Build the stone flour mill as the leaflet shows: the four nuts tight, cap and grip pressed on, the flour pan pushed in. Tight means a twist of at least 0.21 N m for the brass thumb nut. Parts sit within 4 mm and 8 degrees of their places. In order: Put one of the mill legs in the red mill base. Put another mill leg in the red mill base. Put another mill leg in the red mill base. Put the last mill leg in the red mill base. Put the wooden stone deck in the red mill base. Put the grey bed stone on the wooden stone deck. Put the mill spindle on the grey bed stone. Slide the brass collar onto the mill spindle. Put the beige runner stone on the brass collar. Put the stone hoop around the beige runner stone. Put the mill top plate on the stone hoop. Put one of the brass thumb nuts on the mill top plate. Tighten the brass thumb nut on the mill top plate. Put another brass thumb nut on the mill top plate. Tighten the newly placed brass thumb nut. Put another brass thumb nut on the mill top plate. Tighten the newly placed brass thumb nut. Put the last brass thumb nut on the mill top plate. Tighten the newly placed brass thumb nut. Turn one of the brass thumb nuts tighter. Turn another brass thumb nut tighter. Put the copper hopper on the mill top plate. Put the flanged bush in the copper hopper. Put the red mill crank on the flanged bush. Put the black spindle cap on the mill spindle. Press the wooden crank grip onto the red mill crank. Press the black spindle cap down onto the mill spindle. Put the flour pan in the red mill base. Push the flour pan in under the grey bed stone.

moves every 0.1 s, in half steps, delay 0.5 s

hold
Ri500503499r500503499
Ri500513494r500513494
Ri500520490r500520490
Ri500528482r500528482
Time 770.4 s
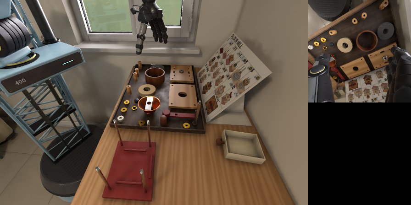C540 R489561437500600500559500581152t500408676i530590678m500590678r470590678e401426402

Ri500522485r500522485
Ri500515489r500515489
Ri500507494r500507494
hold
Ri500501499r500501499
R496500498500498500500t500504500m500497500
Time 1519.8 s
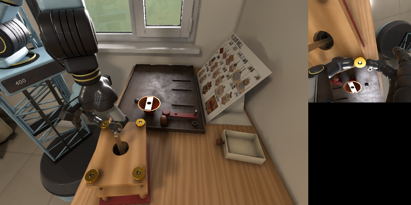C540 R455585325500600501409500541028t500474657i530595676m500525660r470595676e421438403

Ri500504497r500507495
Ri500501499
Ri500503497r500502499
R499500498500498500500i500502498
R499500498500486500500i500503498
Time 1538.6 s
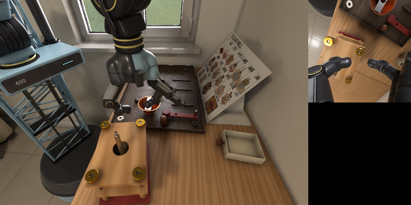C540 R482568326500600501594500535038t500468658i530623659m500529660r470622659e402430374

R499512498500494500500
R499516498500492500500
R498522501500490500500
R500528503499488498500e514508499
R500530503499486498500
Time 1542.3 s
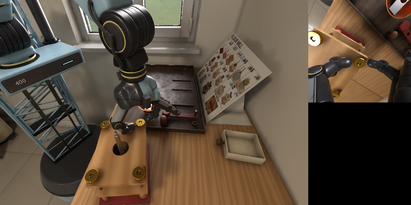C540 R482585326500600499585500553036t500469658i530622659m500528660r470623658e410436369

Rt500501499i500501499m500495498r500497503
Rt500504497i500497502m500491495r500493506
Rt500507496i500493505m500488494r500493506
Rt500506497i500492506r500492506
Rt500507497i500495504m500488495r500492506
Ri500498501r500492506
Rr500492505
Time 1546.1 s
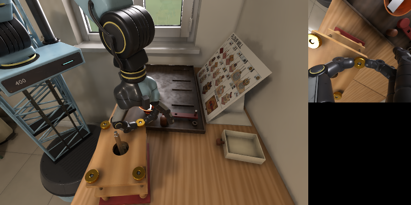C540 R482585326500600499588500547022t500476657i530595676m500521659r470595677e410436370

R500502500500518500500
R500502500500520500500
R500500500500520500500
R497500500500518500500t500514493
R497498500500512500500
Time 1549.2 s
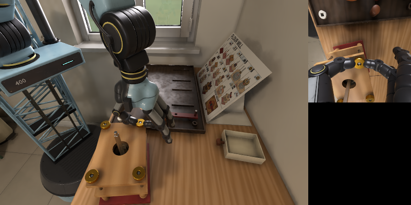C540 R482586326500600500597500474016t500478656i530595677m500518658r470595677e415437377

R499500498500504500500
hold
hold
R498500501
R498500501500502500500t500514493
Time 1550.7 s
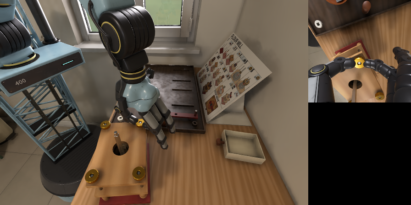C540 R482586326500600499588499453016t500479656i530595677m500518658r470595677e416437379

hold
hold
R500500500500500500500
hold
hold
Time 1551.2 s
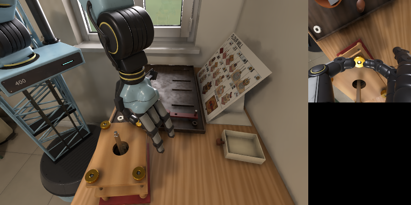C540 R482586325500600499582499442015t500479656i530595677m500517658r470595677e417438381

hold
R500500500500500500500
hold
hold
hold
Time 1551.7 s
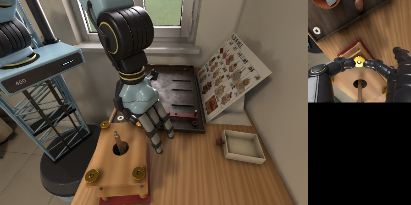C540 R482586325500600499580499440015t500479656i530595677m500517658r470595677e417438381

hold
Rt500507497m500488495
Rt500501500m500499500
Rt500499500m500499500
Rm500500499
Rt500499499m500500499
hold
Rt500496500i500504498m500504500r500504498
Rt500492501i500516491m500509501r500516491
Rt500492501i500522486m500510501r500518489
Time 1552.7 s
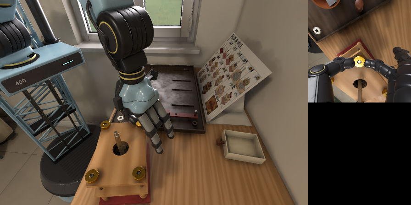C540 R482585325500600499580499440018t500477657i530595677m500519659r470595677e417438381

Ri500522486m500507501r500518489
Rt500497501i500514490r500515489
Ri500509493r500512491
hold
Ri500505496r500504496
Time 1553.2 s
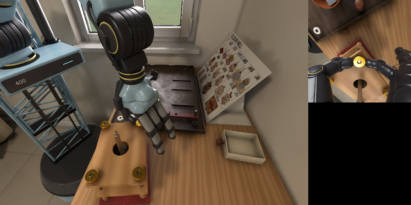C540 R482586325500600499580499440029t500472657i530603672m500525659r470603672e417438381

hold
Rr500501499
Rr500505496
Rr500505496
hold
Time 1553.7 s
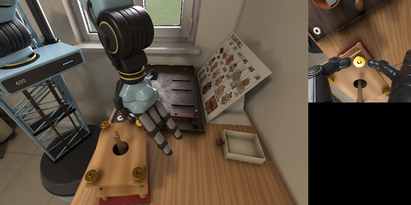C540 R482585325500600499580499440039t500468657i530621661m500530660r470624658e417438381

hold
R503496503
R503490507500502500500
R502480506
R499470506
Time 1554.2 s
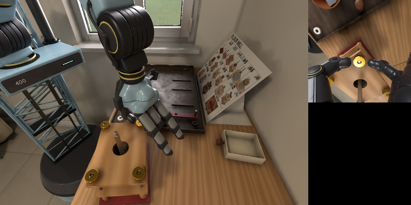C540 R482585325500600499580499440039t500468658i530625657m500530660r470624658e417438381

R500464510
R502464522501502502500
R506472536501504502500
R508478542500504500500
R508484542500504500500
R506486536
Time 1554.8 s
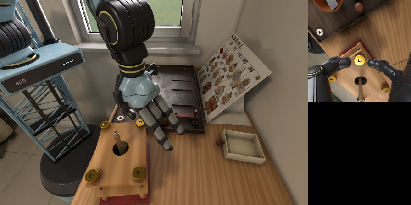C540 R482581327500600499580499439039t500468658i530625657m500530660r470623658e415436383

R503490526501502502500
R503494516
hold
R501500502
hold
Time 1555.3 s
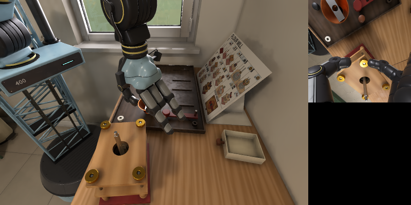C540 R484574336500600499578500437039t500468658i530625657m500530660r470623658e411433388

hold
Rt500498503i500498501m500502503r500500499
Rt500487512i500491507m500515512r500492506
Rt500465520i500479514m500537519r500482512
Rt500451517i500472518m500546516r500476515
Rt500453507i500474514m500540507r500483509
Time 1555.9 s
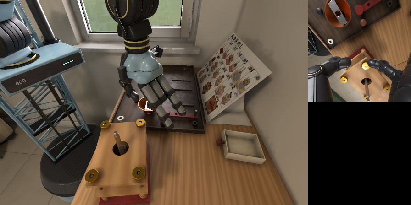C540 R484573339500600500577500437039t500468658i530625657m500530660r470623658e410432390

Ri500484508r500492503
Rt500485496m500512498r500501498
Rt500494498m500507498
Rm500505499r500506496
R501500504t500502500i500495501m500497500r500498498
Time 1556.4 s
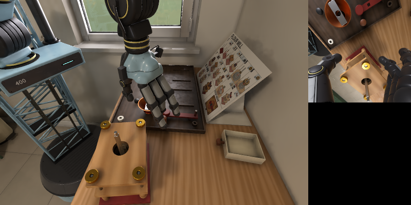C540 R484573339499600500577500437118t500430679i530602672m500571680r470598676e410432390

R500502510500502500500t500506500i500492500m500492500r500494497
R501508523t500510500i500489500m500488500r500490497
R500514538499504498500t500511500i500490500m500491500r500493498
R503516552499504498500i500496500m500497500r500498499
R501516561499506498500t500501500i500497500m500498500r500497500
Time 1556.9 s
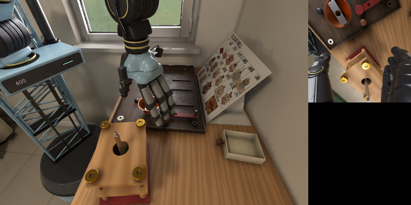C540 R484573339499600500577500437152t500408676i530591678m500590678r470589681e410432390

R501518561500506500500t500500499
R502520560500506500500t500501500
R505522557500506500500t500505501i500497500m500497500r500498500
R507524559499506498500t500500499i500499500m500500499r500499500
R505526557t500503500i500498500m500499500r500499500
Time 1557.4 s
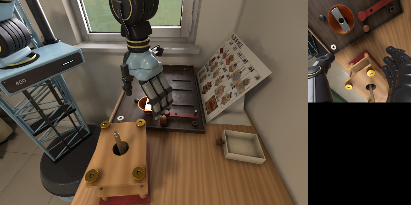C540 R485576348500600499575499434133t500421676i530578678m500578678r470579678e410431393

R505532557500504497500t500499499i500501500m500501500r500500499
R505540553502504499500m500501500
R501548546r500501500
R500550538500502500500e528520521
R500548531
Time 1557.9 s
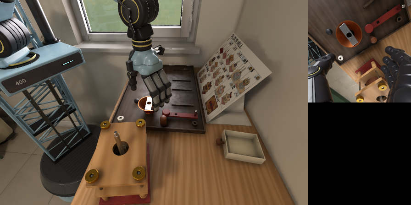C540 R486582363501600498572498430130t500422676i530575678m500575678r470576678e411432400

R501538523
R500526513
R499514506
hold
hold
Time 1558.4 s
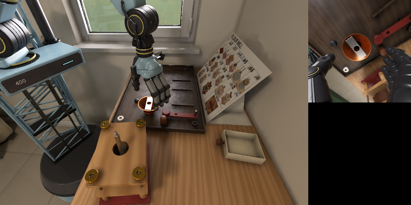C540 R487593375501600499570498428131t500421676i530576678m500576678r470577678e417435406

hold
R500504500t500504500i500497500m500497500r500497500
R500508500t500506500i500495500m500495500r500495500
R500512500m500495500
R500512500i500496500m500496500r500495500
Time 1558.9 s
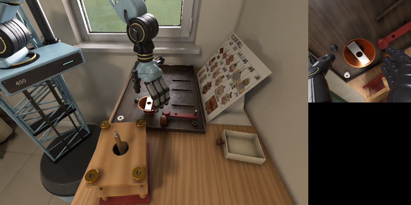C540 R487598378501600498570498428131t500421676i530576678m500576678r470577678e420438407

R500512500t500502500r500497500
R500512500t500504501i500497500m500497500r500497500
R500512500t500499500i500499500m500499500r500499500
R500512497t500503500i500497500m500497500r500497500
R500512497t500500499i500501500m500501500r500501500
R500512500i500501500m500501500r500501500
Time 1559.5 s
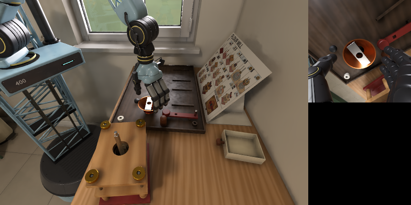C540 R487600378501600499570498428121t500427676i530571678m500571678r470572678e422439407

R500512500t500499500r500501500
R500512500
R499510498
hold
hold
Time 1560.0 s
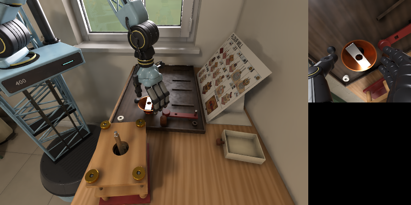C540 R487603377501600499570498428116t500429676i530568678m500568678r470569678e424441406

hold
Rt500504500i500497500m500497500r500497500
Rt500506500i500495500m500495500r500495500
Rm500495500r500495500
Ri500495500m500495500r500495500
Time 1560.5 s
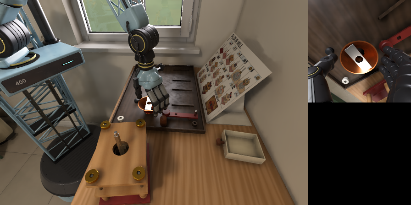C540 R487606377501600499570498428118t500428676i530569678m500569678r470570678e425442406

Ri500495500m500495500r500495500
Rt500502500i500495500m500495500r500495500
Rt500503500i500495500m500495500r500495500
Rt500504500i500495500m500495500r500495500
Rt500504500i500495500m500495500r500495500
Rt500504500i500495500m500499500r500495500
Rt500499500i500495500r500495500
Ri500495500r500495500
Ri500495500r500495500
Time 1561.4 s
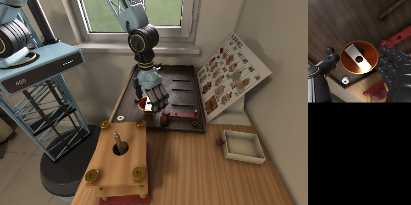C540 R487606377501600499570498428102t500435676i530560678m500560678r470559678e425442406

Ri500495500r500495500
Ri500495500r500499500
Rt500504500i500499500
Rt500511500i500498500m500496500r500497500
Rt500517500i500495500m500493500r500493500
Rt500520499i500491499m500490500r500490499
hold
Rt500519499i500489499m500489500r500490499
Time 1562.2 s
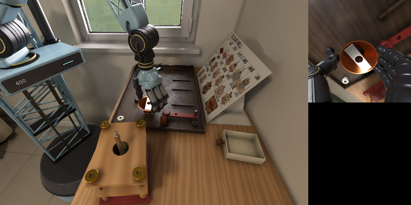C540 R487606377501600499570498428100t500435676i530550678m500559678r470551678e425442406

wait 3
R500490500
R500480500
R500464500
R500448497
R500430497
R499420498
R497418500
R498422494
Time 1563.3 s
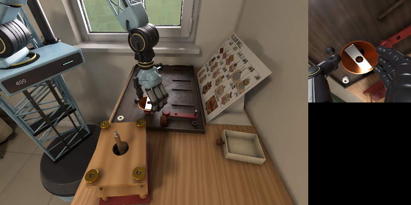C540 R487605378501600499570498428097t500439675i530550678m500559678r470550678e424441406

R496426483500498500500
R494430474
R492434465500496500500
R492440455
R489448445500496503500
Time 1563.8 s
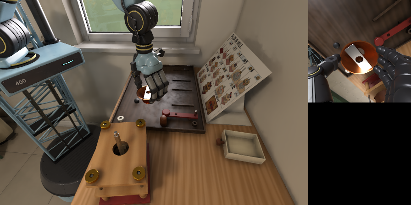C540 R487588377502600499570498428097t500439675i530550678m500559678r470550678e413433408

R488454438501496502500e483490485
R487460436500494500500e486492483
R485464435
R484464436500496500500
R481464435500494500500
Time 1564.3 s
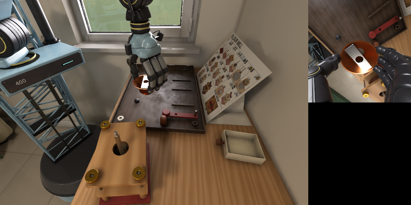C540 R485571370502600499571498430097t500439675i530550678m500559678r470550678e403427405

R482464437498494501500
R484464436498494501500
R485462435500496500500
R483462434500496500500
R479464432500496500500
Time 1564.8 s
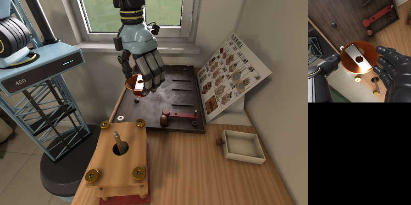C540 R482561354502600499574498433097t500439675i530550678m500559678r470550678e398424400

R480466431500494500500
R483476429
R485484425500496500500
R483498426
R480506428
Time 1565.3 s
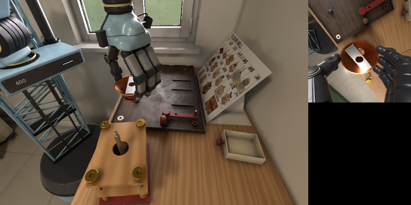C540 R477552337501600499577498437097t500439675i530550678m500559678r470550678e395423394

R479512437
R486510447497500500500
R491506464
R494502477
R496498488
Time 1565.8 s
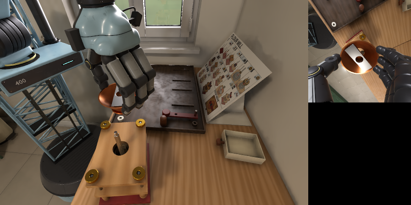C540 R473548319502600500580498440097t500439675i530550678m500559678r470550678e395424387

hold
hold
hold
hold
R501500502
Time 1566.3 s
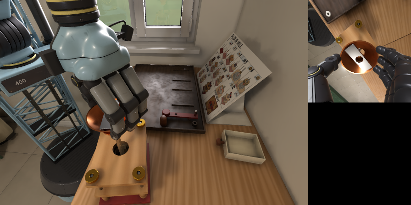C540 R470550307501600499580498440097t500439675i530550678m500559678r470550678e399426382

R500506503
R501512504e511506504
R500518503
R501524502
R500528500
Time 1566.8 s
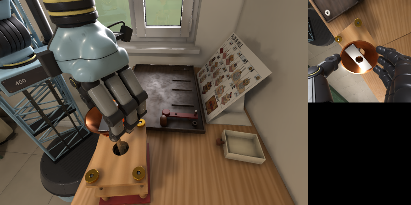C540 R469550306501600498580498440097t500439675i530550678m500559678r470550678e399426381

R498528501
R500526503
R500524503
R498522501
R499516498
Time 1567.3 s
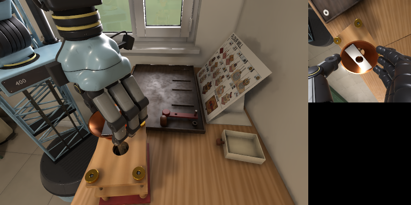C540 R470556307501600498580498440097t500439675i530550678m500559678r470550678e401428382

R500508500
hold
hold
hold
hold
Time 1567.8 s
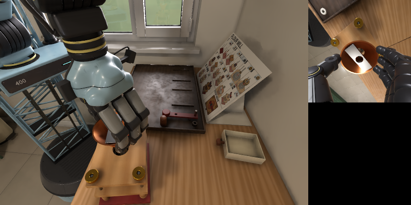C540 R470563307501600498580498440097t500439675i530550678m500559678r470550678e404430380

R499498498
hold
R499498498
R500502497
R500506497
R500508500
R498508501
R498508501
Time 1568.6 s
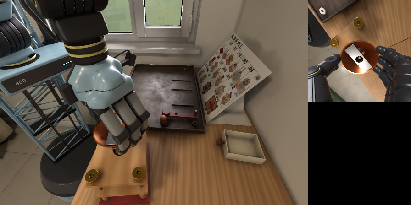C540 R470564307501600498580498440097t500439675i530550678m500559678r470550678e405430380

R499508498
R500508500
R500508500
R500508500
R500506500
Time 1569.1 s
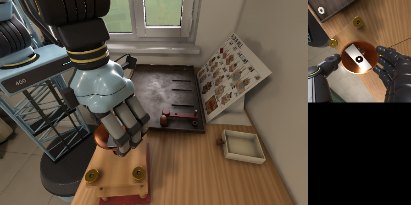C540 R470566306501600498580498440097t500439675i530550678m500559678r470550678e406431379

R500506500
R500506503
hold
hold
hold
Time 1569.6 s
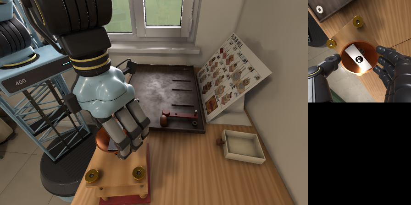C540 R470569306501600498580498440097t500439675i530550678m500559678r470550678e407432378

hold
hold
R499498498
hold
R500502497
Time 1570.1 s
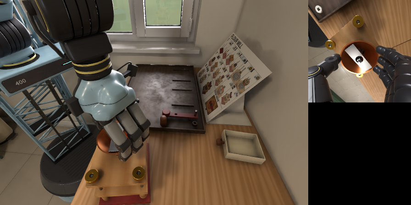C540 R470570306501600498580498440097t500439675i530550678m500559678r470550678e408432378

R500502500
R500504500
R498502501
R500502500
R500502500
R498502501
R498504501
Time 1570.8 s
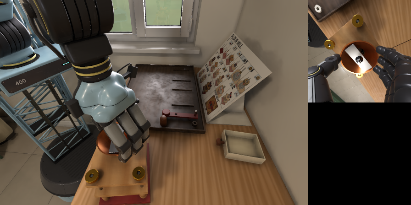C540 R470571306501600498580498440097t500439675i530550678m500559678r470550678e408433377

R500504500
R500504500
R500504500
R498504501
R500496500
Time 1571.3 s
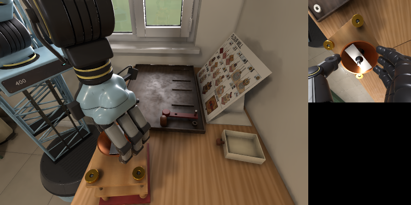C540 R470573306501600498580498440097t500439675i530550678m500559678r470550678e409433377

hold
hold
hold
hold
hold
hold
